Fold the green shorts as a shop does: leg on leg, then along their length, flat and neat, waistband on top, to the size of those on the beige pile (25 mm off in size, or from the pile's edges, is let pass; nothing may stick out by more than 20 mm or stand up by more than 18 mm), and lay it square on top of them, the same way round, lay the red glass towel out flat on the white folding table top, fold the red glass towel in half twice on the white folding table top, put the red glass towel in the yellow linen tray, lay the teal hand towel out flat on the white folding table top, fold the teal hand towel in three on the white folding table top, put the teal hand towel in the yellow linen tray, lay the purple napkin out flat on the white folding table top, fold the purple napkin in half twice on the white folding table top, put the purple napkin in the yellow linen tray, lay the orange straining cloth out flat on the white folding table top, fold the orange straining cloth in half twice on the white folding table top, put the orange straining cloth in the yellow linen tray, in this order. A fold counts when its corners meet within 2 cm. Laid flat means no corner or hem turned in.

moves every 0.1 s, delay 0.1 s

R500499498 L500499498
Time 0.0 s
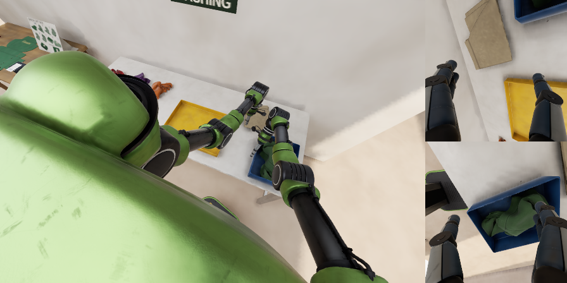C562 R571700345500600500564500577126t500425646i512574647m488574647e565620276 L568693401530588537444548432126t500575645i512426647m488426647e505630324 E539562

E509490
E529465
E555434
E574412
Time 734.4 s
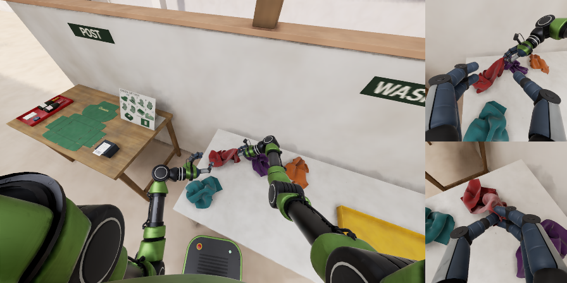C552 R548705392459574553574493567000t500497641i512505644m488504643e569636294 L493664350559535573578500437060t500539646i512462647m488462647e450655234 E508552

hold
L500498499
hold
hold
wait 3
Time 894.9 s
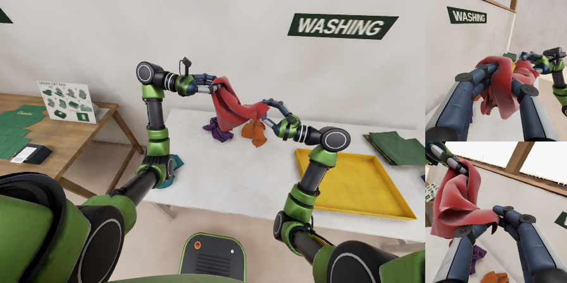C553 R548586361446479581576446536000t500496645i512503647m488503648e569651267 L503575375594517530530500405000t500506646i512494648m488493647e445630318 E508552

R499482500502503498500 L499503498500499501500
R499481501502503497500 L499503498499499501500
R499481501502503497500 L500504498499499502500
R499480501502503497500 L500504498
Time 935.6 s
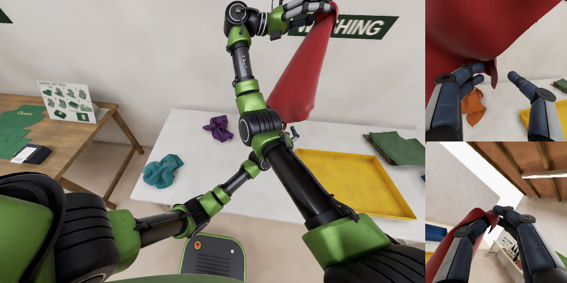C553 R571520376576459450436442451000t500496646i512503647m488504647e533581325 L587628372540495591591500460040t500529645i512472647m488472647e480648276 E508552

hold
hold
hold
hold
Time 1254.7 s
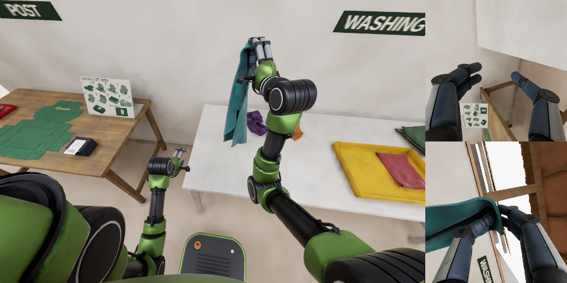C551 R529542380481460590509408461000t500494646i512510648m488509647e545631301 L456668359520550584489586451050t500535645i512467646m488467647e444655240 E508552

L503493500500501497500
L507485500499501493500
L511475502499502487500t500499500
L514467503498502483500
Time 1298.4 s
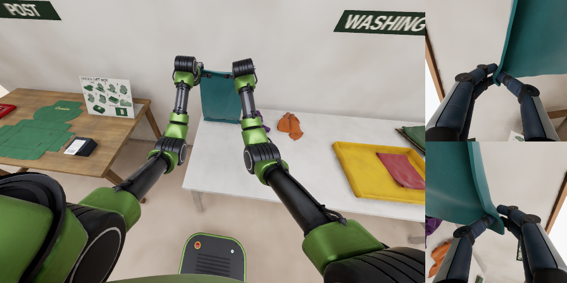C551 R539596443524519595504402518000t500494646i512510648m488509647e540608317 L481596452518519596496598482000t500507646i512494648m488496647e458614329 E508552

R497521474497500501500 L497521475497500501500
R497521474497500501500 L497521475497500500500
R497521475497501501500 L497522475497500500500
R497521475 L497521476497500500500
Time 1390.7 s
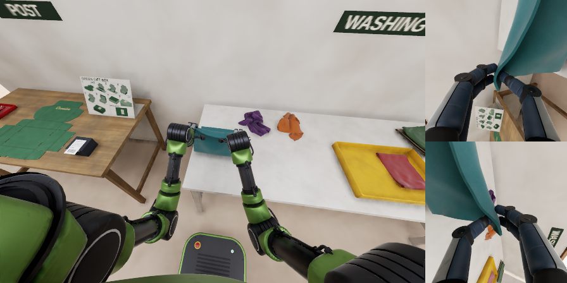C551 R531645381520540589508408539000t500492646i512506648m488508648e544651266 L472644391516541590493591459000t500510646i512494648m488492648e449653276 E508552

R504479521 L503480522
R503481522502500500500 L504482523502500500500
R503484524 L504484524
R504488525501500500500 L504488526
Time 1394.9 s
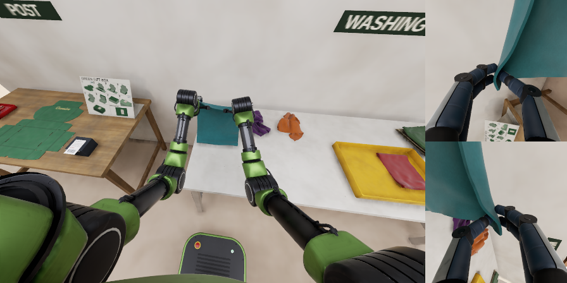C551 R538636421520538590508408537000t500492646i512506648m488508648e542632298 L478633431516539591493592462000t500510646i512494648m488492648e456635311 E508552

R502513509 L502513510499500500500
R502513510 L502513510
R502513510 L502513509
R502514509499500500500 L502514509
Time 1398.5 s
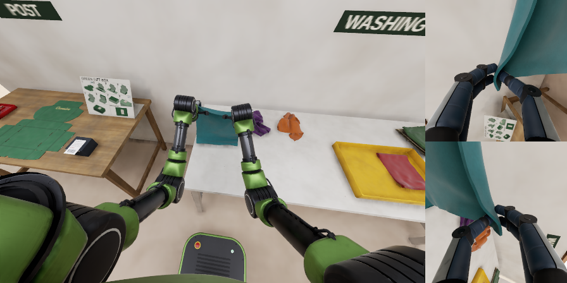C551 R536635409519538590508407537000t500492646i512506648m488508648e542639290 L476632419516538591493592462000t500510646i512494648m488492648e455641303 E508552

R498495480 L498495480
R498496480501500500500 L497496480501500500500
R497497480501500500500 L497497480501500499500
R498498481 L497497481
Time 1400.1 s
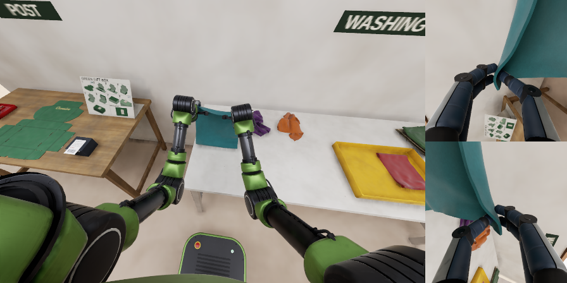C551 R536634408519538591508407537000t500492646i512506648m488508648e542639290 L476631419516538591493592462000t500510646i512494648m488492648e455641303 E508552

R502511513499500501500 L503510514499500500500
R502511513 L502511513
R502511513 L502511513
R503512513 L502511513
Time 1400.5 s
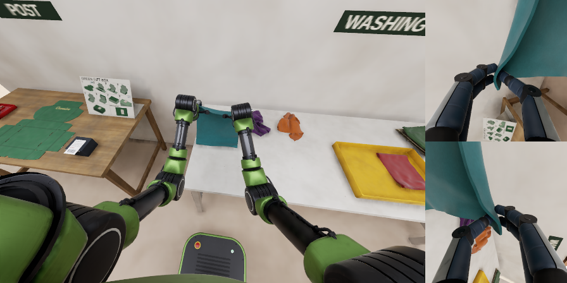C551 R537638414519539590508408538000t500492646i512506648m488508648e542637293 L477635425516539591493592461000t500510646i512494648m488492648e455639306 E508552

R503512512499500500500 L502511513499500501500
R503512512 L502512512
R503512512 L502513511
R502512511 L502513511
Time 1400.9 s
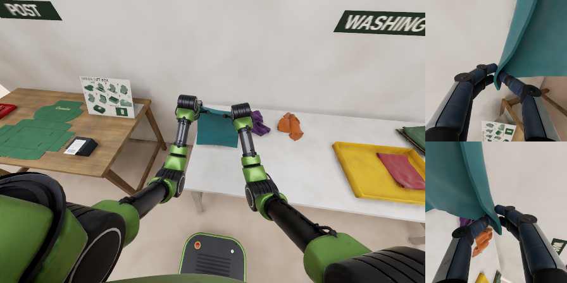C551 R537643419519540590508408539000t500492646i512506648m488508648e543635295 L478639430515540590492592461000t500510646i512494648m488492648e455637308 E508552

R502511509 L502511509
R501508506 L501508506
R501505503 L501504502
L500501500
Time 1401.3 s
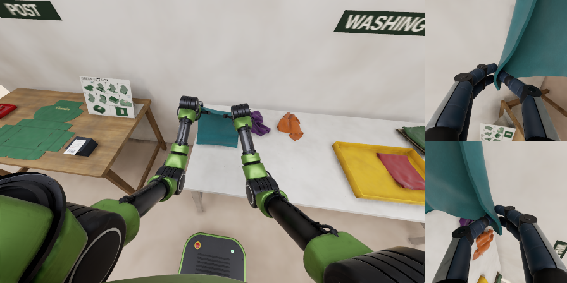C551 R538647422519540590508408539000t500492646i512506648m488508648e543633297 L478644433515540590492592460000t500510646i512494648m488492648e456636310 E508552

hold
hold
hold
R500499499499500500500
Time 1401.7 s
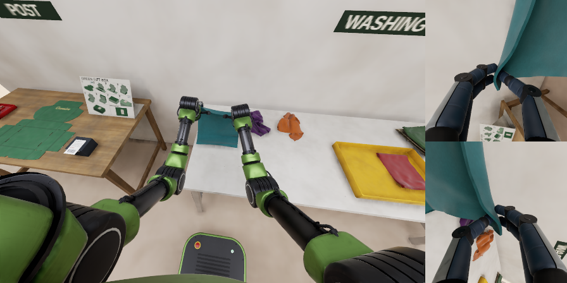C551 R538648423519540590508408539000t500492646i512506648m488508648e543633297 L478644434515540590492592460000t500510646i512494648m488492648e456636310 E508552

hold
L501499498
hold
hold
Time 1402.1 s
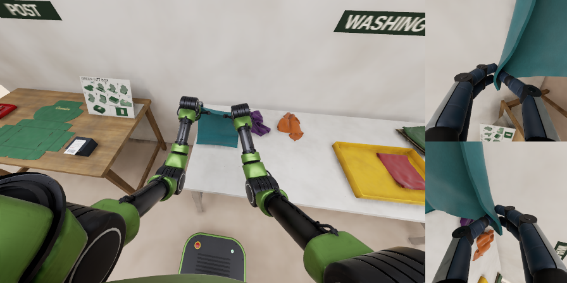C551 R538648423519541589508409540000t500492646i512506648m488508648e543633298 L478644434515540590492592460000t500510646i512494648m488492648e456636310 E508552

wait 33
R501497498 L500496498
R501496497501500500500 L501494496
R501494495 L501491495
R501492494 L501489493
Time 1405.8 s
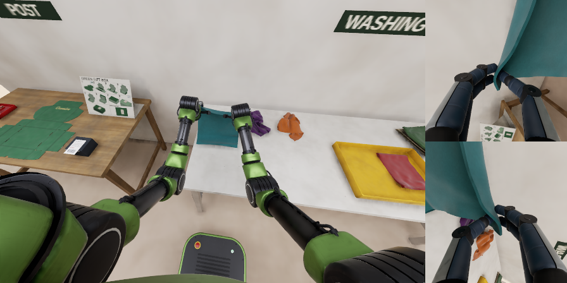C551 R538647423519540589508409540000t500492646i512506648m488508648e543633298 L479643433515540590492592460000t500510646i512494648m488492648e456636310 E508552

R501491493501499500500 L501487493
R501491493 L501487493500500499500
R502491493501500500500 L501487494
R501491493 L501487494
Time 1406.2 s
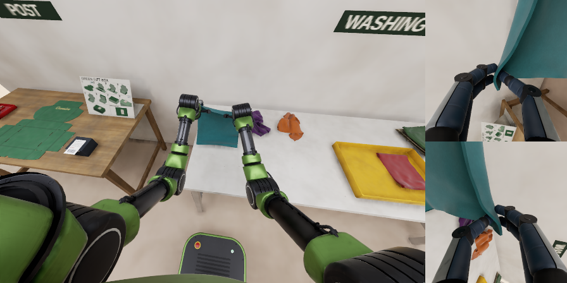C551 R538644421518540590508408539000t500492646i512506648m488508648e543634296 L479639431516540590493592460000t500510646i512494648m488492648e456636310 E508552

R501491493501500500500 L501486494501501500500
R500491493501500500500 L501486495
R501490493 L501486495
R500489493501500500500 L501486495501500500500
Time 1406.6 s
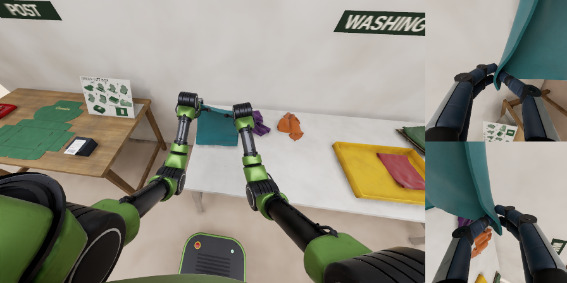C551 R539642419519539590508408538000t500492646i512506648m488508648e543635295 L479635430516540590493592461000t500510646i512494648m488492648e456636310 E508552

R500489493 L502486495
R500490493501500500500 L501487496
R501493496 L501491498
R501497499 L501496501
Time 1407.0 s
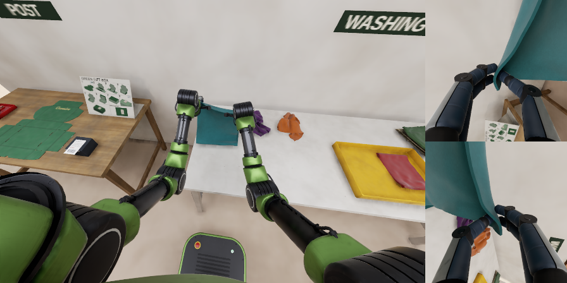C551 R539638417519538591508407537000t500492646i512506648m488508648e543636294 L479631428516539591493592462000t500510646i512494648m488492648e456635310 E508552

R501502503 L501502504
R501505506 L501505506
R502507508 L501507507
R502507508500500500500 L502509507
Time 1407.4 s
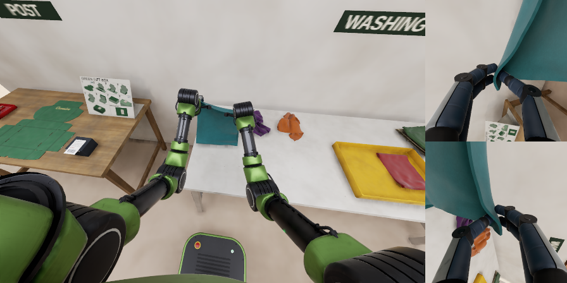C551 R539639418519538591508407537000t500492646i512506648m488508648e543635295 L480632430516539591493592462000t500510646i512494648m488492648e456635311 E508552

R501508507499500500500 L502509507499500500500
R501508506 L502510507
R501509506 L502510507
R501509506 L501510506
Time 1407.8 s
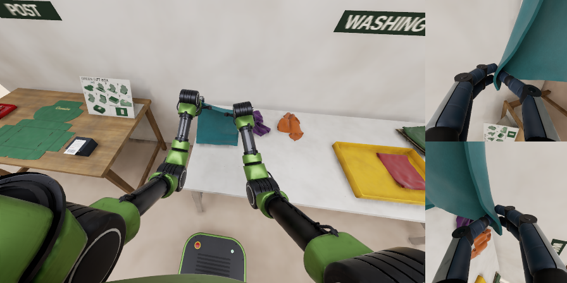C551 R539642421519538590508408538000t500492646i512506648m488508648e543634297 L480635433516540590493592461000t500510646i512494648m488492648e457634312 E508552

R501509507499500500500 L501510506
R501509506 L501510505
R501509506 L501510505499500500500
R501510505 L501510505
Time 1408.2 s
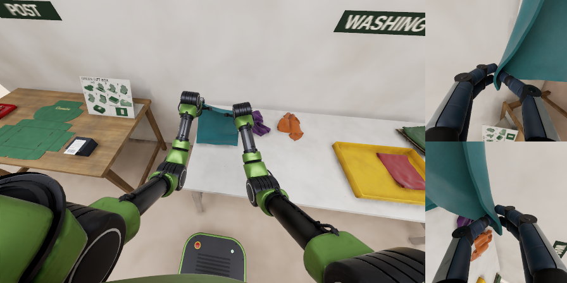C551 R539646424519539590508408539000t500492646i512506648m488508648e544633298 L481639436516540590493592460000t500510646i512494648m488492648e457633313 E508552

R502510505 L501510505
R502511504 L502511504
R501509503499500501500 L501509503
R501506502 L501506502
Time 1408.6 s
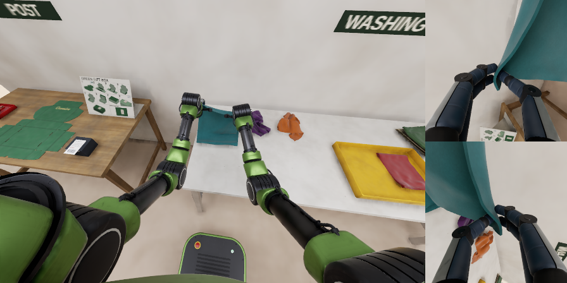C551 R540650426519540590508408539000t500492646i512506648m488508648e544632299 L481643438516541590493591460000t500510646i512494648m488492648e457632314 E508552

hold
R500501500
R500499499 L500499499
hold
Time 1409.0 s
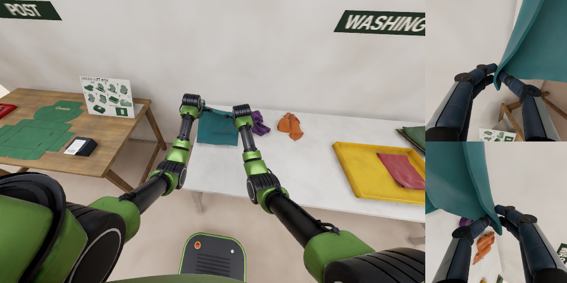C551 R540651427518541590509409540000t500492646i512506648m488508648e544631300 L481645439516541590493591460000t500510646i512494648m488492648e457632314 E508552

hold
hold
hold
hold
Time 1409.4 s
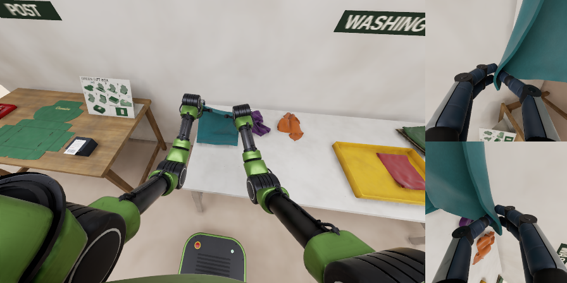C551 R540651427518541590509409540000t500492646i512506648m488508648e544631300 L481645439516541590493591460000t500510646i512494648m488492648e457632314 E508552

hold
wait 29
R500496497 L500498497
R500493496 L499496494
R499489493501500499500 L498494491
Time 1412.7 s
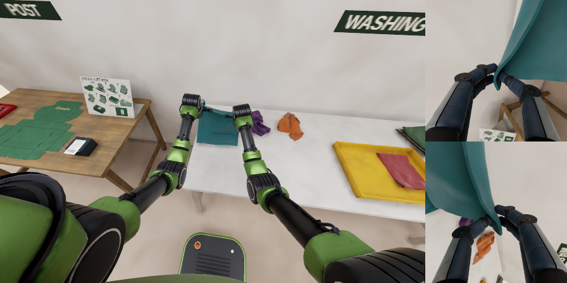C551 R540651427518541590509409540000t500492646i512506648m488508648e544631300 L481645438516541590493591460000t500510646i512494648m488492648e457632314 E508552

R499486491 L498492489
R498484489 L497491488
R498484488 L497491487
R498485487 L497491486
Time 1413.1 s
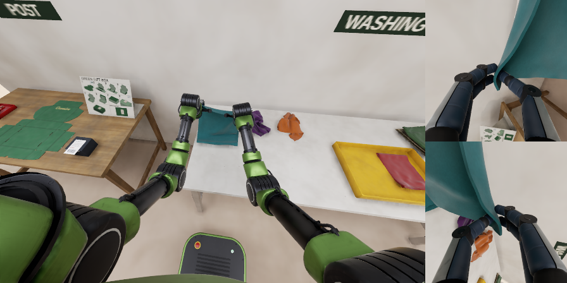C551 R539646424519540590508408539000t500492646i512506648m488508648e544632298 L480642435516541590493591460000t500510646i512494648m488492648e456634312 E508552

R498485487501500500500 L497491485501500500500
R498485486 L497491485
R498486486 L497490484
R498487485 L497491484
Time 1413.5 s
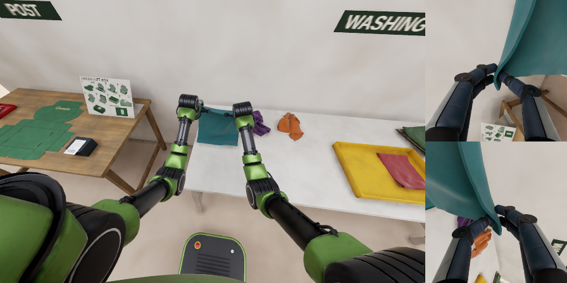C551 R539641420519539590508408538000t500492646i512506648m488508648e543634296 L479639430516540590493592460000t500510646i512494648m488492648e456636309 E508552

R498488484 L497490484501500501500
R498488483501500500500 L498490484
R498488483 L498490483501500500500
R498489483 L498490482
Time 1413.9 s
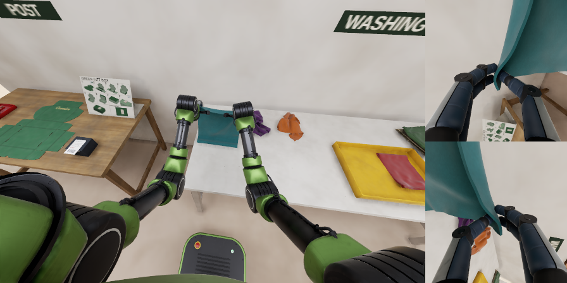C551 R538637414518539590508408538000t500492646i512506648m488508648e543636294 L478636425516540590492592461000t500510646i512494648m488492648e455638306 E508552

R497490482501500499500 L498490482
R497491482 L498491482501500500500
R497492482 L498492482
R497493482501500500500 L498492482
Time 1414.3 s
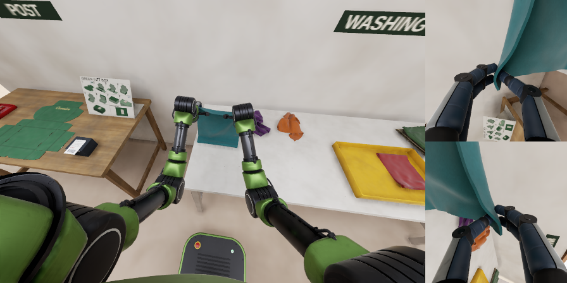C551 R537634409519538591507407537000t500492646i512506648m488508648e543638291 L477633419516539591493592462000t500510646i512494648m488492648e455641303 E508552

R498494481 L498494481501500500500
R498496481501501500500 L497495481
R498496480501501500500 L497496480
R498496480 L497496480501500500500
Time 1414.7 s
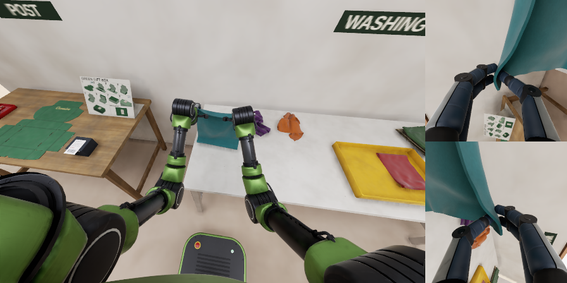C551 R536632402519537591507407536000t500492646i512506648m488508648e542641287 L476631413516538591493592463000t500510646i512494648m488492648e454643299 E508552

R498497481501500500500 L498496482
R498497486 L499498486
L499498493
R501499503 L501499502
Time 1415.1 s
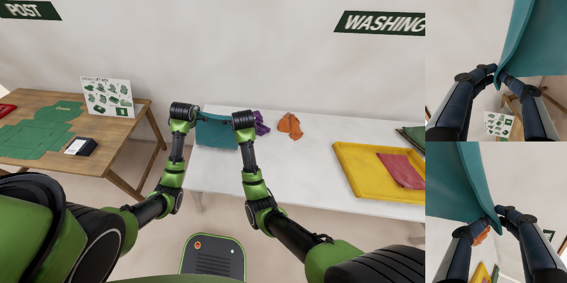C551 R535631397519536591507407535000t500492646i512506648m488508648e542643283 L475630408516537591493593463000t500510646i512494648m488492648e453645296 E508552

R502500511 L502499510
R503499517 L503500516
R503499518 L503500518
R503499517499500500500 L503499518499500500500
